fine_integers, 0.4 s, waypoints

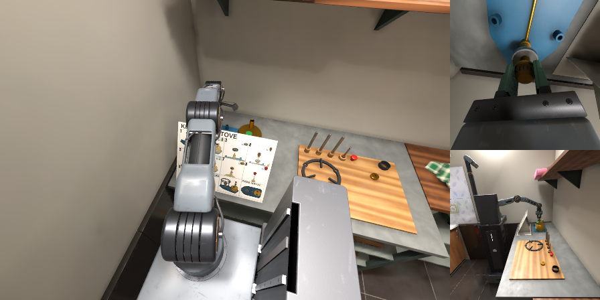R 200 -609 139, 0 0 -100, -36 93 0, 30. Base. Head -75 52. Camera -41 94 835, 16 -59 -79, -97 -26 0
19974,-60890,13907,5784,-30826,27,3025,0,0,0,-13076,9087

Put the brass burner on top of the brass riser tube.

20057,-60828,13732,-4524,-31033,-2,2569,34,0,0,-13062,9089
